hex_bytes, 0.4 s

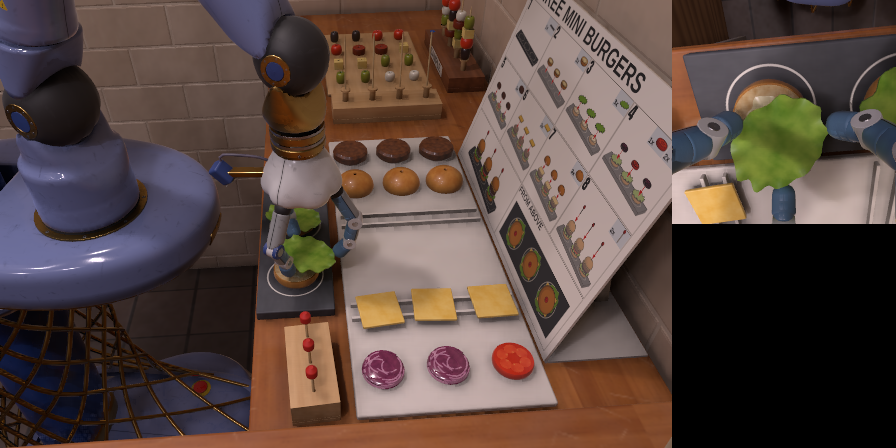R -45 480 521, 1 100 0, 52 -1 85, 64, tips 0 -39 147, 34 20 147, -35 20 147. Base. Camera 1435, -1 65 76, 100 2 0

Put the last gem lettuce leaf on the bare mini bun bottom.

8697668AF8037F270FA7A8008008008067F2807800800800800800800
